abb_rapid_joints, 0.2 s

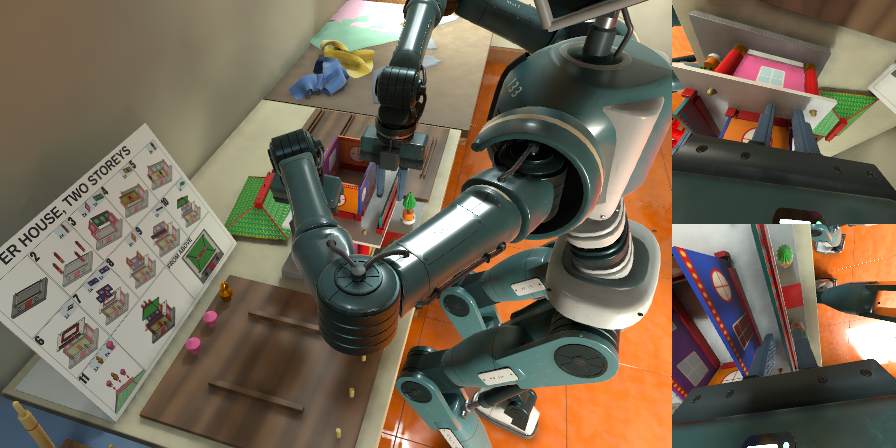R joints 111 -9 -99 98 -70 75 0, 287 126 154, 0 0 -100, -98 -21 0, 26. L joints 85 75 -86 123 -78 69 -33, 385 229 131, 9 -41 -91, 98 21 0, 25. Torso joints 301. Base. Camera -12 853 749, 38 -66 -65, -87 -49 0
T_ROB_R: MoveAbsJ [111.3,-8.8,-99.4,98.4,-70.2,75.1,0.5], vmax, fine, tool0;
T_ROB_R: g_MoveTo 26.2;
T_ROB_L: MoveAbsJ [85.2,74.9,-86.0,122.6,-78.2,68.7,-32.7], vmax, fine, tool0;
T_ROB_L: g_MoveTo 25.1;
Set_torso [300.8];
Set_base [0.0,0.0,0.0];

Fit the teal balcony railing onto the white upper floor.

T_ROB_R: MoveAbsJ [114.6,-5.8,-96.9,99.4,-66.7,77.5,-1.3], vmax, fine, tool0;
T_ROB_R: g_MoveTo 30.4;
T_ROB_L: MoveAbsJ [86.6,74.8,-84.9,122.6,-76.8,70.7,-32.2], vmax, fine, tool0;
Set_base [0.0,0.1,0.0];
